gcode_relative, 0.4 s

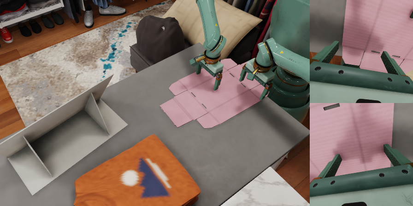R 529 -128 15, 0 0 -100, -2 -100 0, 110. L 428 38 46, 0 -3 -100, -3 -100 3, 110. Base. Camera 1217 447 925, -36 -51 -78, -82 57 0

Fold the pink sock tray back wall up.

T1 G91 G1 X-4.0 Y0.9 Z0.0 A0.1 B-0.1 C0.2 S110.0
T2 G91 G1 X-7.5 Y9.9 Z8.3 A-4.4 B-0.2 C0.0 S110.0
